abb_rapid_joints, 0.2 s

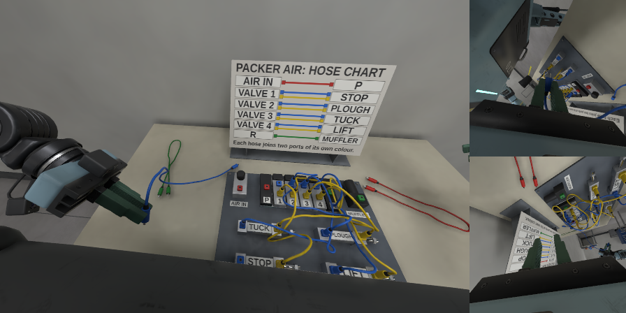R joints 102 84 -70 75 134 -88 -77, 463 -519 252, 26 70 -67, -94 34 0, 25. L joints 121 83 -91 140 139 -63 -18, 263 181 251, -25 -74 -62, 83 16 -53, 12. Torso joints 436. Base. Head 5 50. Camera 174 7 522, 64 6 -76, 9 -100 0
T_ROB_R: MoveAbsJ [101.9,84.4,-69.8,74.6,133.7,-88.2,-77.2], vmax, fine, tool0;
T_ROB_R: g_MoveTo 25.1;
T_ROB_L: MoveAbsJ [121.3,82.8,-91.4,140.3,138.6,-62.8,-17.9], vmax, fine, tool0;
T_ROB_L: g_MoveTo 12.5;
Set_torso [435.7];
Set_base [0.0,0.0,0.0];
Set_head [5.4,49.9];

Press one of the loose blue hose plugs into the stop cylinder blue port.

T_ROB_R: MoveAbsJ [101.9,84.3,-69.8,74.5,133.6,-88.2,-77.2], vmax, fine, tool0;
T_ROB_L: MoveAbsJ [118.3,81.9,-91.8,143.1,138.2,-59.2,-26.8], vmax, fine, tool0;
T_ROB_L: g_MoveTo 0.2;
Set_base [0.0,-0.1,0.0];
